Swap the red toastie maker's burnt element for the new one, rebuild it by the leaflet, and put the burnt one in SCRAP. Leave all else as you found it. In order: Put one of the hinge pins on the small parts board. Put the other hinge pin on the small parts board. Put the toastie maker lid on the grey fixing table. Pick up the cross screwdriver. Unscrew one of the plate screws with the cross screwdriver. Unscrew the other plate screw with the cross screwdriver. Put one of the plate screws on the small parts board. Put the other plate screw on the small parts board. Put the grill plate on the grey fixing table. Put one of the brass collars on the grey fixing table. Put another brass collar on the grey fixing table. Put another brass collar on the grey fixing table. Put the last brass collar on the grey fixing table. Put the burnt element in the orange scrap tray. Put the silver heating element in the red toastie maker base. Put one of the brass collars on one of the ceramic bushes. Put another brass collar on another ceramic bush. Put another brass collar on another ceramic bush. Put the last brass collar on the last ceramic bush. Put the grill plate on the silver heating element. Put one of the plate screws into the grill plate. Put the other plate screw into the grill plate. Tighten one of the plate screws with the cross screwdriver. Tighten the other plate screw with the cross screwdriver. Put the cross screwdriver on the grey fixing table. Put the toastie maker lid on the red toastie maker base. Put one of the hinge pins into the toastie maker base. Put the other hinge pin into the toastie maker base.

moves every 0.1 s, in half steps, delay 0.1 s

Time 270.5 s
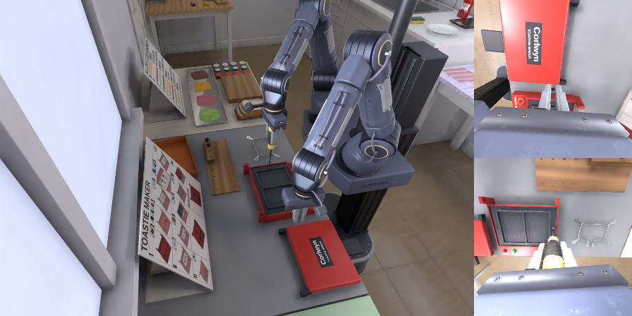C544 R524672451501600499465501594030e557577512 L540690378501600500402501479008e574577424

R502502502500482500500
R502502502500482500500
R502500502500482500500
R502500502500484500500
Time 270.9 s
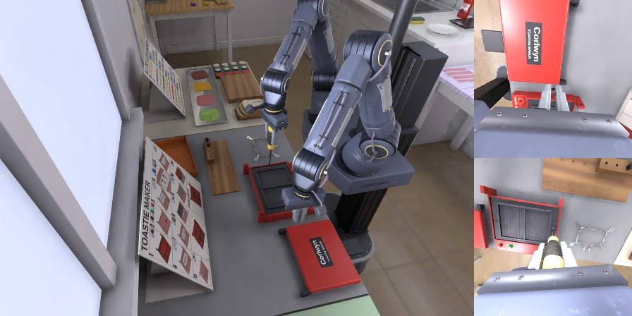C544 R524672451501600499453501588030e556578513 L540690378501600500402501479008e574577424

R502502502500484500500
R502498502500506500500
hold
hold
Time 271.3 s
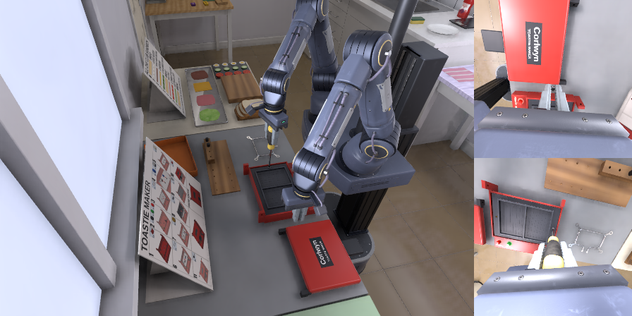C544 R524672451501600499453501588030e556578513 L540690378501600500402501479008e574577424

hold
hold
R502500502
R502502502
R502504502
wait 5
R502502502
hold
hold
hold
R502504502
R502506502
hold
hold
R502506502500492500500
R502506502500478500500
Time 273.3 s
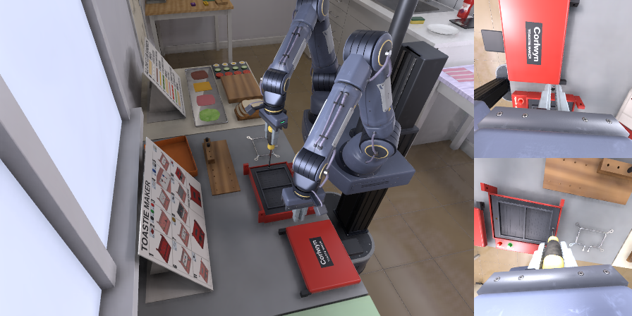C544 R524672451501600499453501588030e556578513 L540690378501600500402501479008e574577424

R502506500500466500500
R502508500500462500500
R501506504498462500500
R501506504498462500500
